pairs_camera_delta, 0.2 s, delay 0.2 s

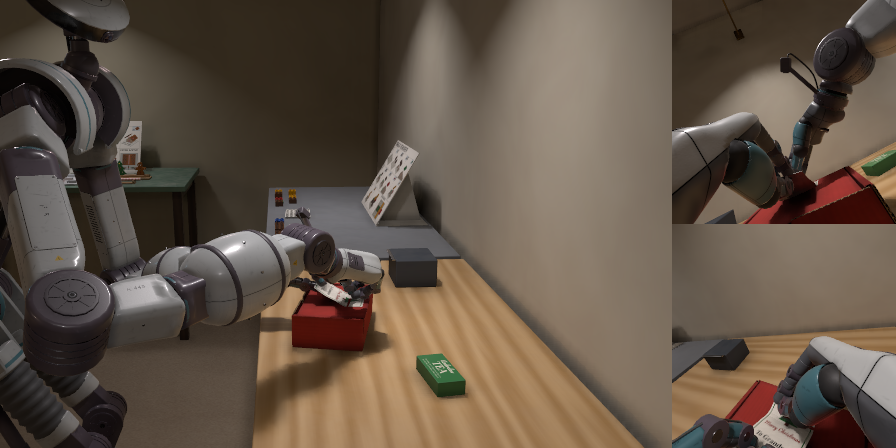R 38 138 1434, -9 52 85, 99 -2 12, 0, tips 19 55 151, 30 62 154, 6 61 152. L -41 123 1431, 83 55 -1, -54 82 18, 0, tips 22 -48 153, 30 -64 155, 6 -67 153. Base. Camera 566, 0 -97 -23

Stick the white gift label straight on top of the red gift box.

R: position x=+0 y=+8 z=+2 rotation rx=-0.2 ry=-0.1 rz=+0.3 grip=+1 thumb thumb_x=+6 thumb_y=+23 thumb_z=-10 index index_x=-1 index_y=-17 index_z=-8 middle middle_x=+0 middle_y=-6 middle_z=-2 | L: position x=+2 y=+0 z=+1 rotation rx=+0.6 ry=-1.6 rz=+4.3 thumb thumb_x=+1 thumb_y=+0 thumb_z=+0 index index_x=+0 index_y=+1 index_z=+0 middle middle_x=+0 middle_y=+1 middle_z=+0 | base forward=+0 left=+0 turn_left=+0.0
